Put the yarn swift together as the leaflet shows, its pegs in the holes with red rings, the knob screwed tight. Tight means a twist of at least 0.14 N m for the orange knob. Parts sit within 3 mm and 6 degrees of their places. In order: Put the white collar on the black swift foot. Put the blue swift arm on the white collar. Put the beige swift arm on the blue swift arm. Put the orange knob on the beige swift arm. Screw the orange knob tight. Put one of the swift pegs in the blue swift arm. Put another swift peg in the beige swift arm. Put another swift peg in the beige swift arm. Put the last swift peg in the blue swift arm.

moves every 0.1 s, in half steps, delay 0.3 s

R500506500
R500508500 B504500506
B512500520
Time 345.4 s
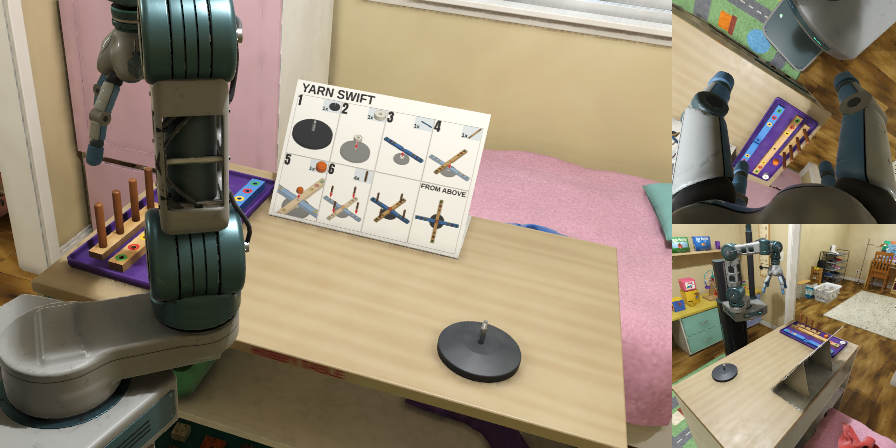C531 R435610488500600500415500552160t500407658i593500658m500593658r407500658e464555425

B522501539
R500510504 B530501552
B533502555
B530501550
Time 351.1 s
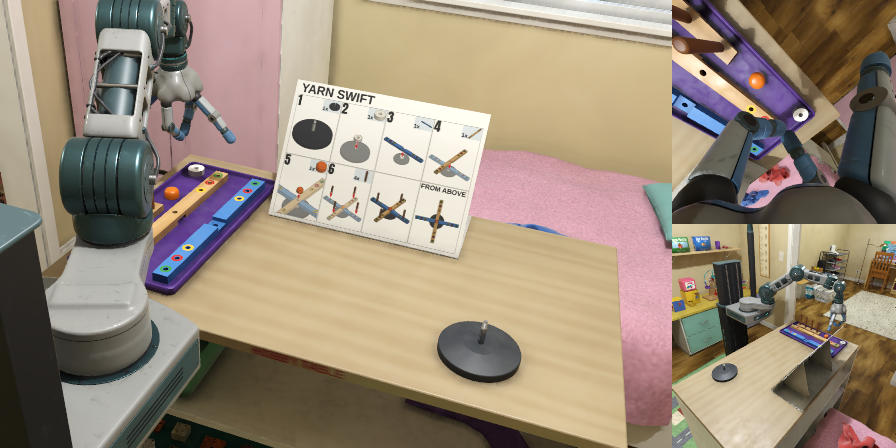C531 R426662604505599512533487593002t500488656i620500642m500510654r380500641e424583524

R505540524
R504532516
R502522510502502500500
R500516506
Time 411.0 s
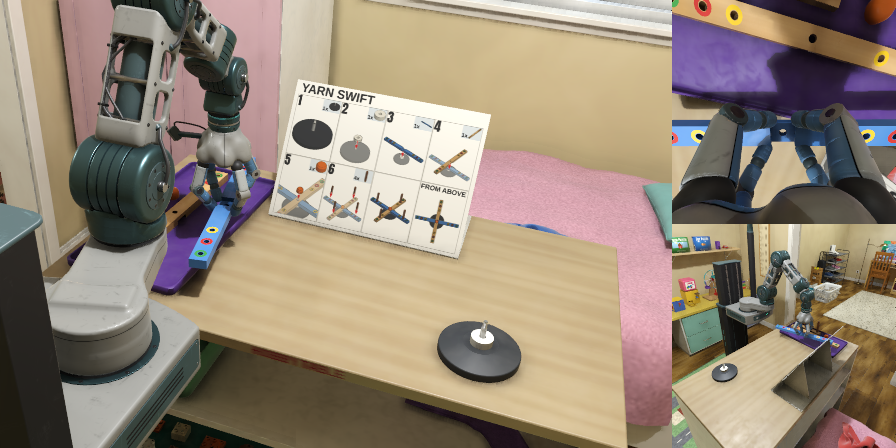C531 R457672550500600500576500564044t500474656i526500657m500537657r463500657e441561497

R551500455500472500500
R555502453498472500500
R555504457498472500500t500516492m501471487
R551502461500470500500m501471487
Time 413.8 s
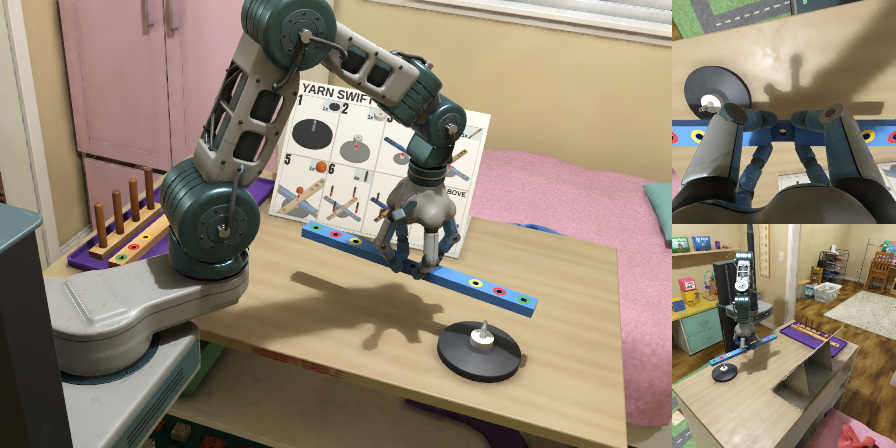C531 R545663490500600500471499596044t500474656i526500657m500536657r463500657e490561464

R555504461m503471487
R549504467m503471487
R543504473m503471487
R537506479m503471487
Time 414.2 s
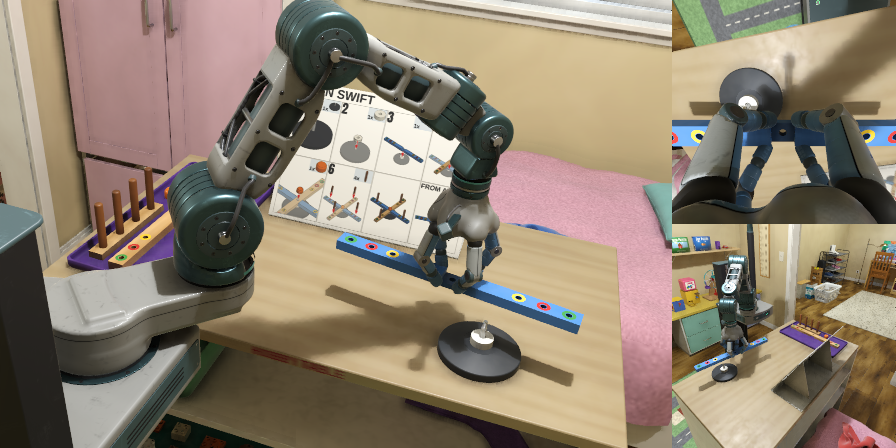C531 R560662481500600500471499596044t500474656i526500657m500536657r463500657e500565460

R530506483m503471487
R524506487m503471487
R514506490m503471487
R508506494m503471487
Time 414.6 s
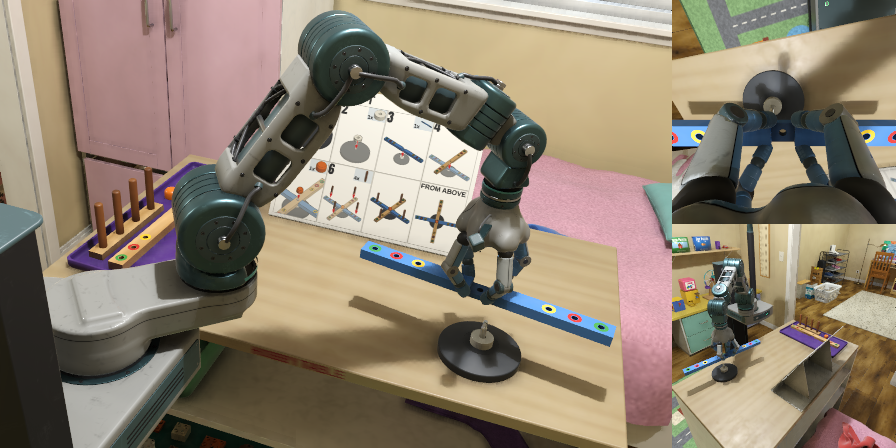C531 R570662475500600501471499596043t500474656i526500657m500536657r463500657e506568457

Rm503471487
Rm503471487
Rm503471487
Rm503471487
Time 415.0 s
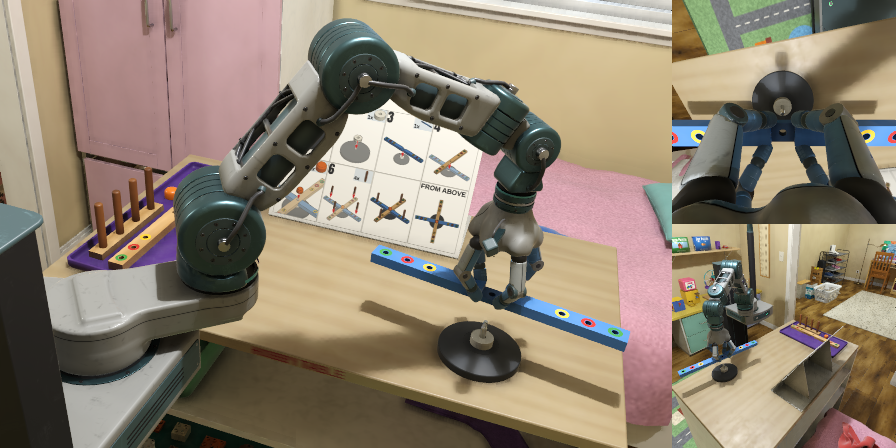C531 R573661473500600501471499596043t500474656i526500657m500536657r463500657e509569456

R500508500m503471487
R498518498m503471487
R498530498m503471487
R496540496m503471487
R496544496t501515494m503471487
R496540496m503471487
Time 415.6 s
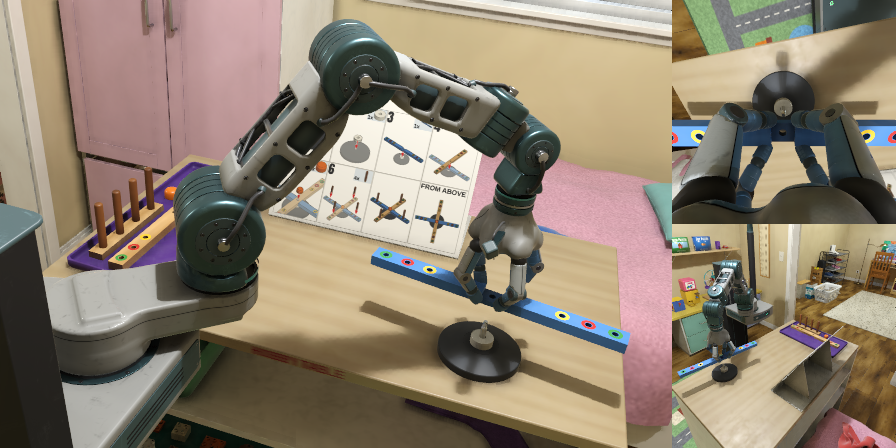C531 R573663472500600500471500596043t500474656i526500657m500536657r463500657e509570456

R496532498m503471487
R496522500m503471487
Rm503471487
R500506500m503471487
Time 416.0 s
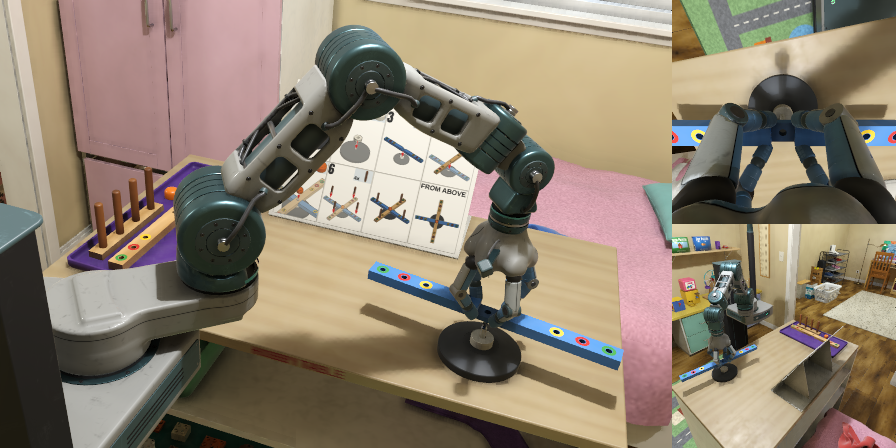C531 R573670472500600500471500596044t500474656i526500657m500536657r463500657e511571456

Rm504471487
Rm504471487
Rm504471487
R502506500m504471487
R504506500m504471487
R504506500m504471487
Rm504471487
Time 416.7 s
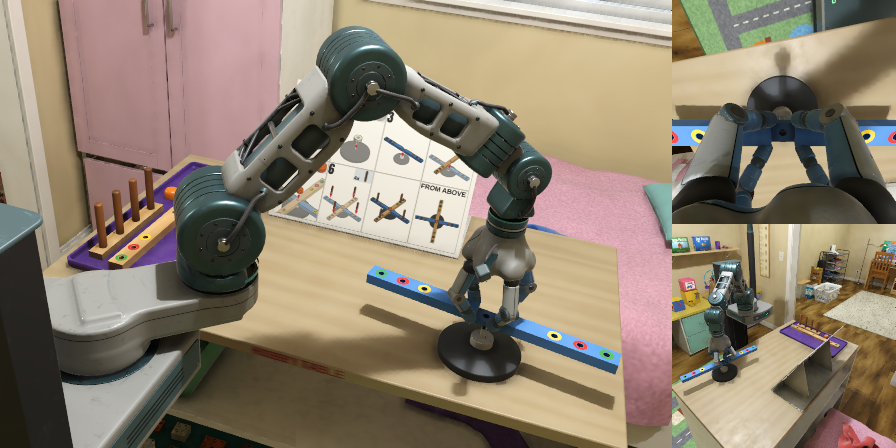C531 R572672472500600500471500596044t500474656i526500657m500536657r463500657e511572456

R500508498i473500486m504471487
R500510498m504471487
R500512500m504471487
R500512502m504471487
R498512502m504471487
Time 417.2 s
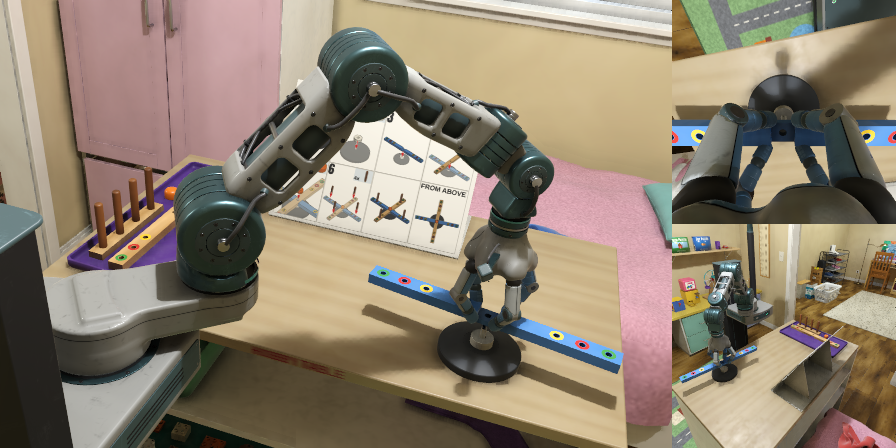C531 R573672472500600500471500596044t500474656i526500657m500536657r463500657e512572456

R500514500m504471487
R500514498m504471487
R500514498m504471487
R500512498m504471487
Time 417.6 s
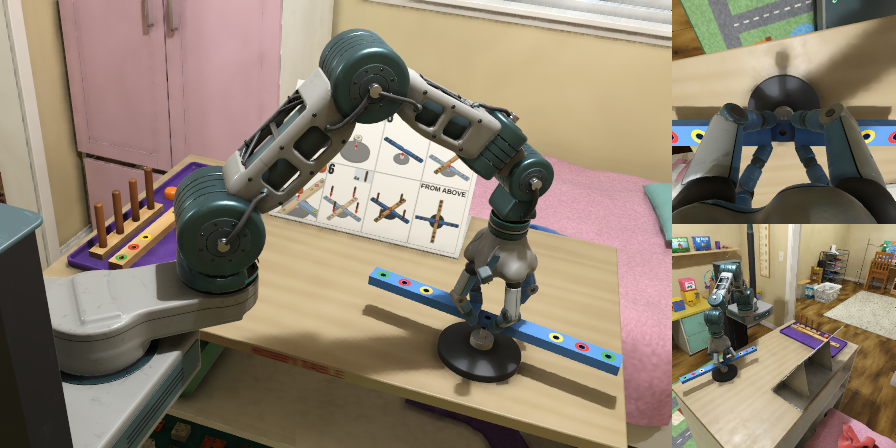C531 R573673472500600500471500596044t500474656i526500657m500536657r463500657e512572456

R500512498m504471487
R500510500m504471487
Rm504471487
Rm504471487
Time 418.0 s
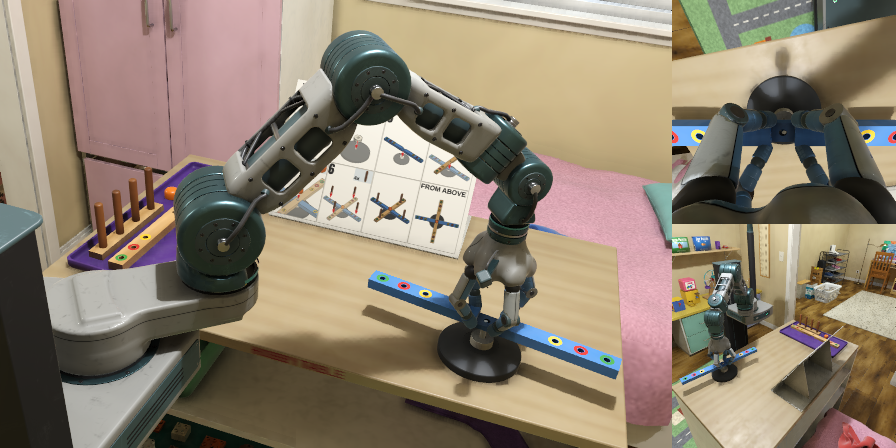C531 R573674471500600500471500596043t500474656i526500657m500536657r463500657e513573456

Rm504471487
Rm504471487
Rm504471487
Rm504471487
R498508502m504471487r527500488
R498510502m504471487
R498510500m504471487
R498512500m504471487
R500512500m504471487
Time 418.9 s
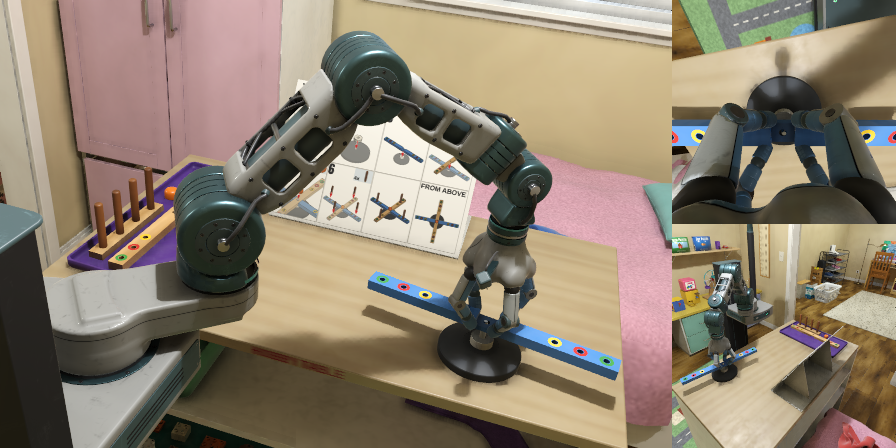C531 R573675471500600500471500596043t500474656i526500657m500536657r463500657e513573456

Rt501515494m504471487
R500510500t501515494m504471487
R500512500m504471487
R500514500m504471487
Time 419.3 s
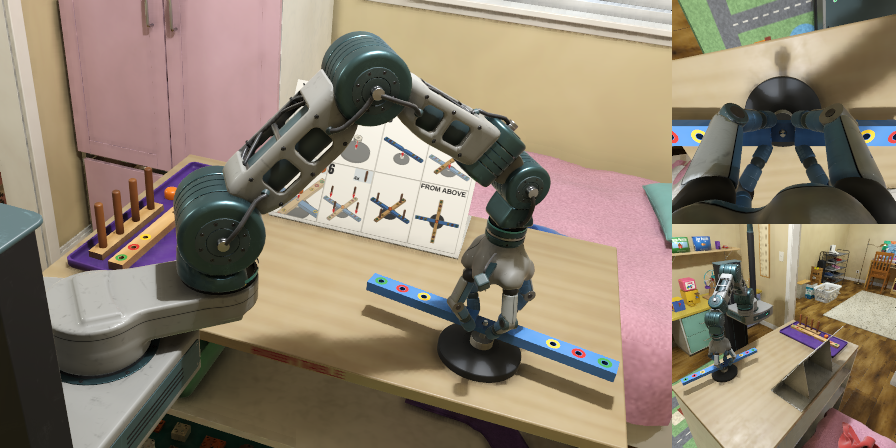C531 R573676472500600500471500596043t500474656i526500657m500536657r463500657e513573457

R500514502t501515493m504471487
R500514502t501515493m504471487
R500514500m505471487
R500512500t501515494m505471487
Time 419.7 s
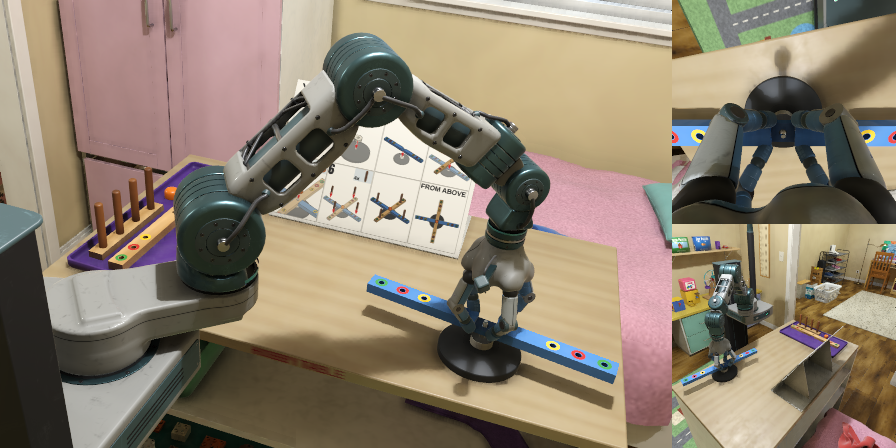C531 R573677472500600500471500596043t500474656i526500657m500536657r463500657e514574457

R500512500t501515494m505471487
R500512500t501515494m505471487
R498512500t501515493m505471487
R498512500t501515493m505471487
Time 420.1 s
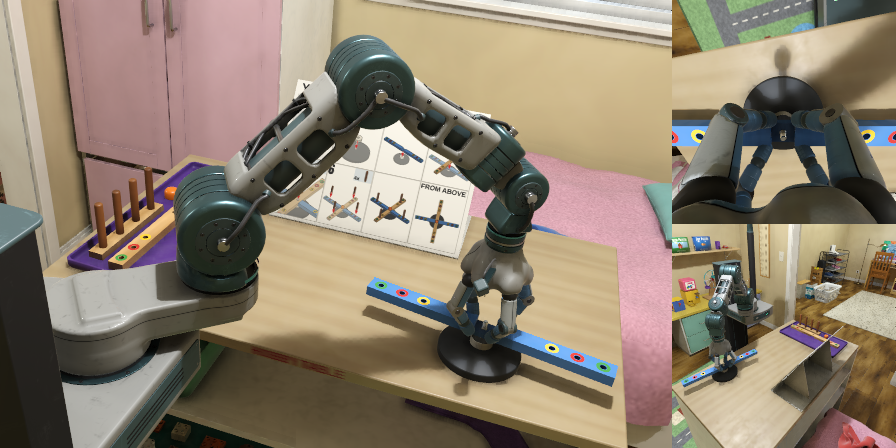C531 R573678472500600500471500596043t500474656i526500657m500536657r463500657e514574457

R500512500t501515493m505471487
R500512500t501515494m505471487
R500512500t501515494m505471487
R500512500t501515494m505471487
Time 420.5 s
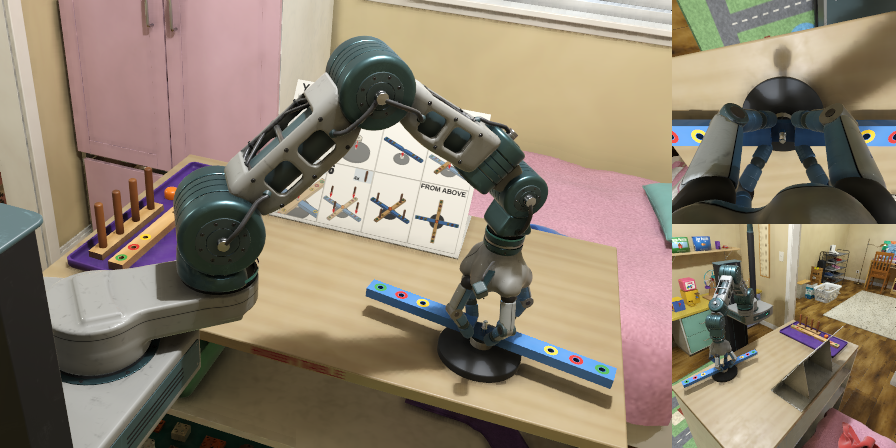C531 R573679472500600500471500596043t500474656i526500657m500536657r463500657e514575457

R500512500t501515493m505471487
Rt501515493m505471487
Rt501515494m505471487
Rt501515494m505471487
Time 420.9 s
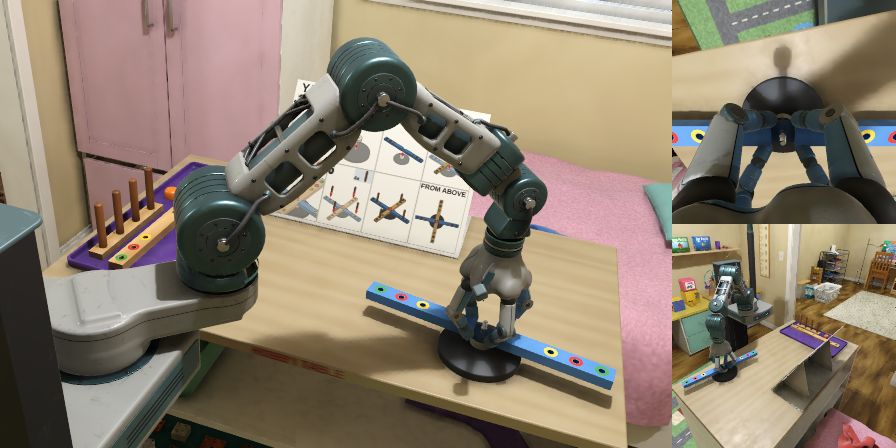C531 R573680472500600500471500596043t500474656i526500657m500536656r463500656e515575457

Rt501515494m505471487
Rt501515494m505471487
R500502500t501515494m505471487
Rt501515494m505471487
Rt501515493m505471487r526500488
Rt501515493m505471487
Rt501514494i475500488m503473489r524500490
Rt500506498i488500495m502488496r511500496
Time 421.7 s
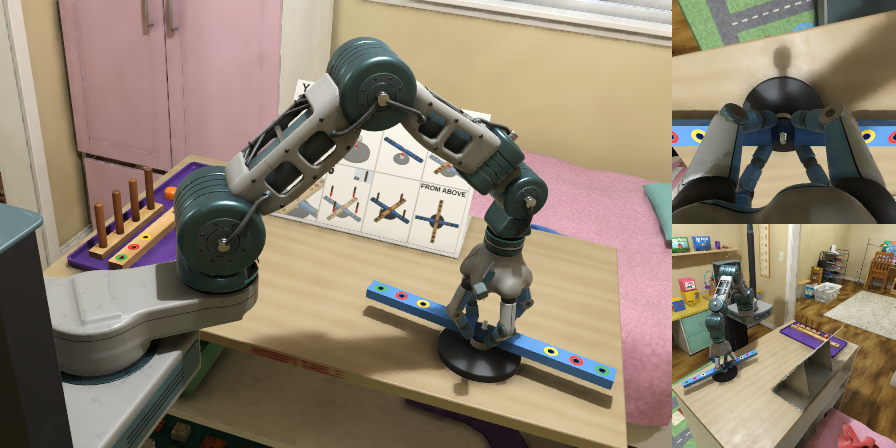C531 R573680472500600500471500596043t500474656i526500657m500536656r463500656e515575457

Rt500499500i501500500m500501500r499500500
Rt500497500i503500500m500503500r497500500
Rt500496500i504500500m500504500r496500500
Rt500484500i516500500m500512500r488500500
Rt500482500i518500499m500514500r486500500
Rt500487500i514500500m500509500r491500500
Rt500496500i505500500m500500501r500500501
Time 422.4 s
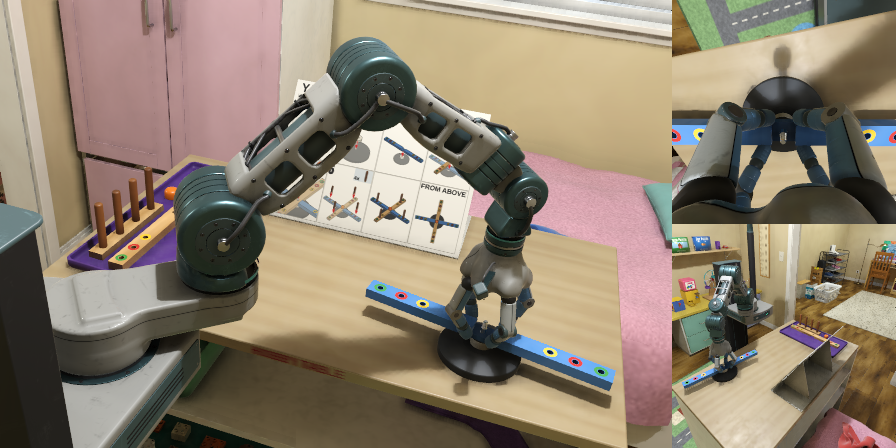C531 R573680472500600500471500596050t500470657i530500657m500540657r460500657e515575457

Rm500494501r506500501
hold
R500510500m500496500r504500500
hold
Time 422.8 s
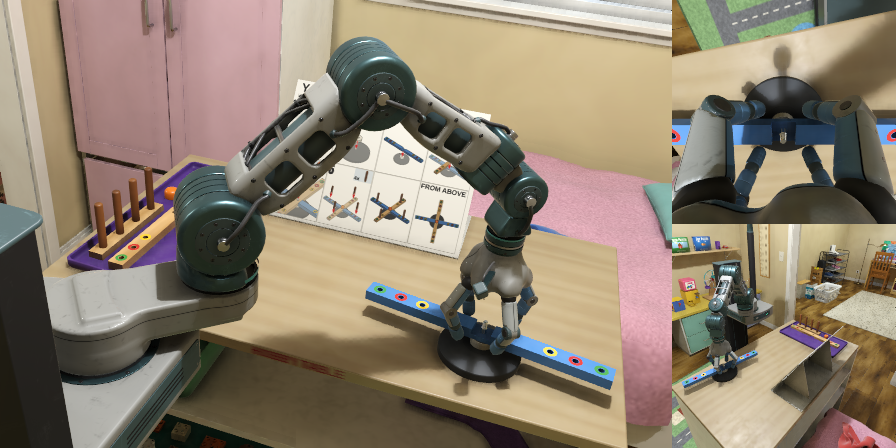C531 R573680472500600500471500596077t500454657i546500657m500551657r449500657e515575457

R500502500
R500490500
R500490500
R500498500
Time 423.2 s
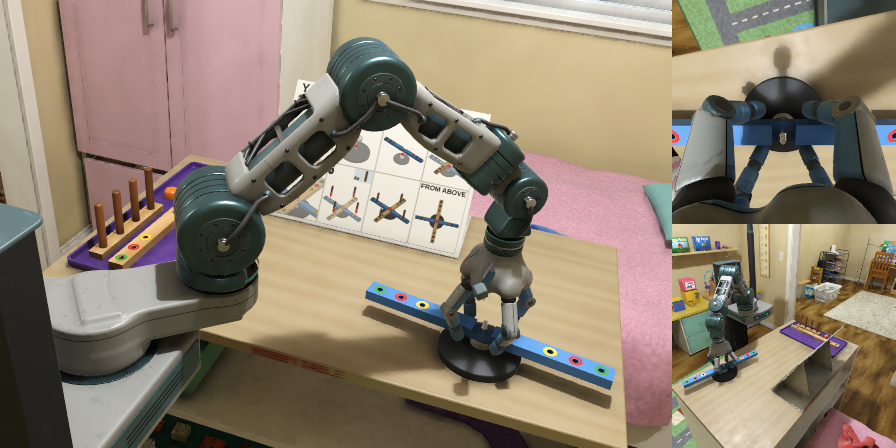C531 R573680472500600500471500596071t500455657i545500657m500545658r455500658e515575457

hold
hold
R500504500t500501500i498500500m500497500r502500500
R500496500t500502500i496500499m500495499r504500499
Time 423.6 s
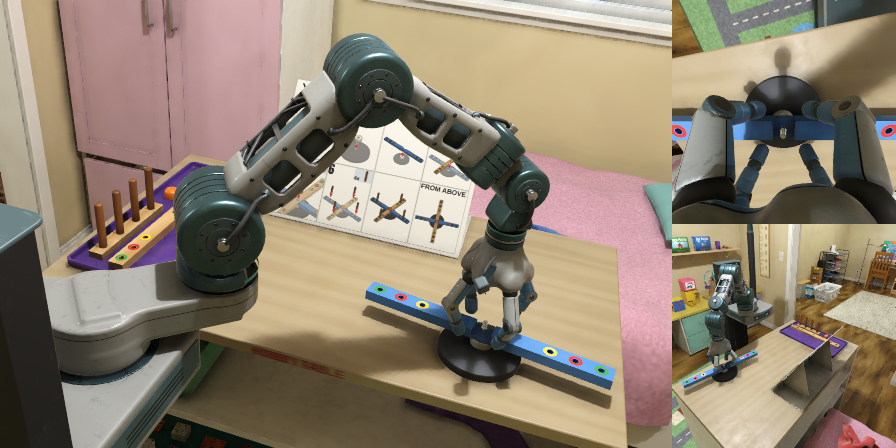C531 R573677472500600501471500596071t500455657i545500657m500545658r455500657e514574457

R500484500t500509498i486500497m500485496r514500496
R496476500500498500500t500502500i496500500m500496499r504500499
R484470510t500508498i488500497m500487497r513500497
R469470519t500498502i505500502m500506502r495500502
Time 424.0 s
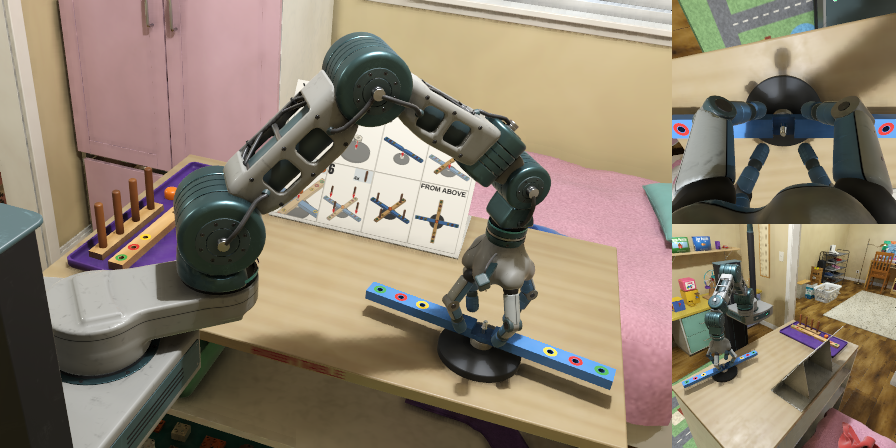C531 R573675472500600500471500596066t500456657i543500657m500542657r457500657e513574457

R453474533498498500500t500498501
R439482542
R425492552500498502500
R416500556500498502500
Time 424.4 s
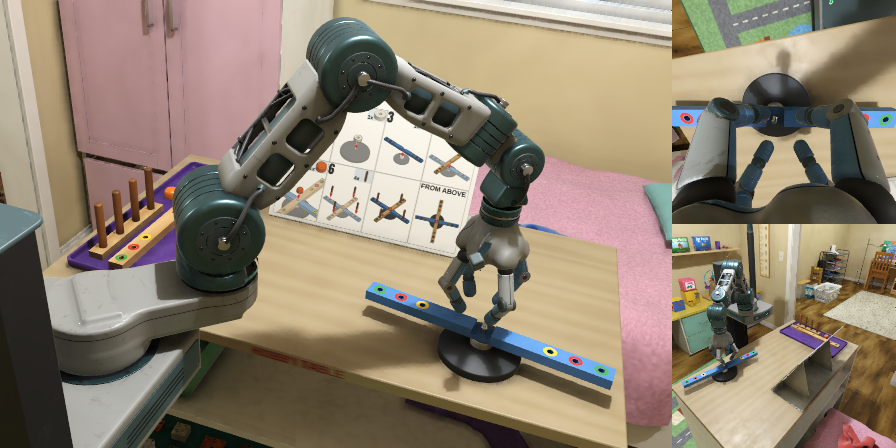C531 R568667475501600500470500595054t500461657i536500656m500535656r465500656e508569457

R414502560m500501500
R414502566500498502500
R416502564500496502500
R418504558
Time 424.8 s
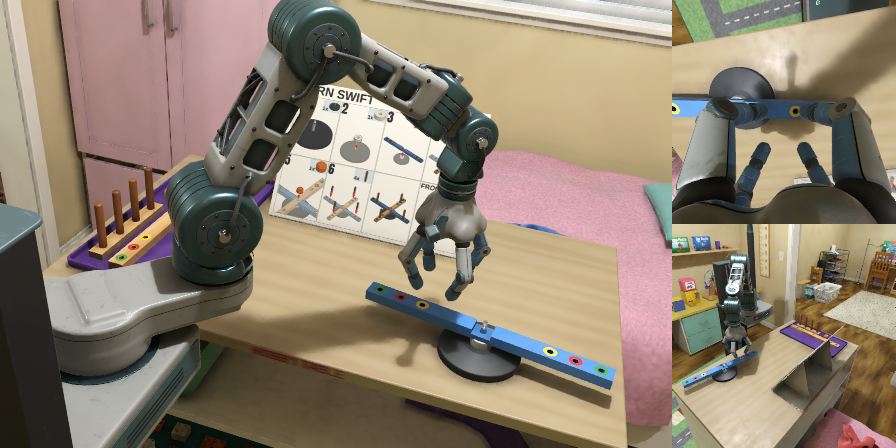C531 R552664486500600500469500595063t500459657i541500658m500541657r459500657e496563462

R416504556500498500500
R415504556500498500500
R415506556
R416506558500496502500
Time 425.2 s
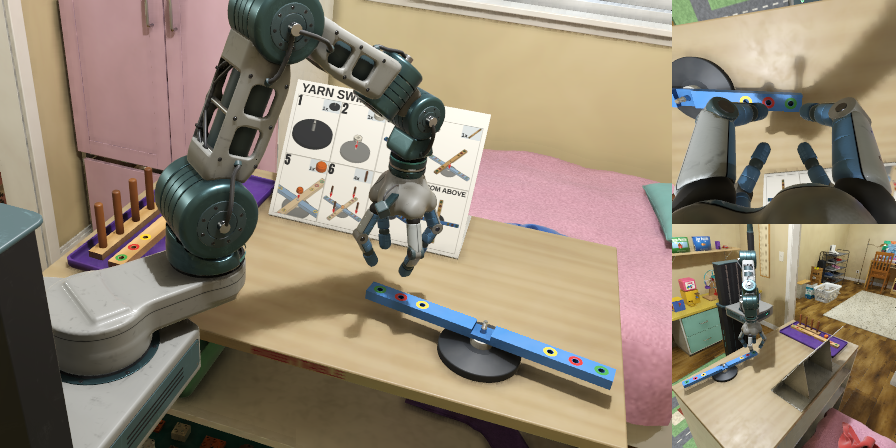C531 R534663499500600500467500594064t500459657i541500658m500541657r459500657e484560467

R418506560
R418508560
R418510562500498502500
R420510564
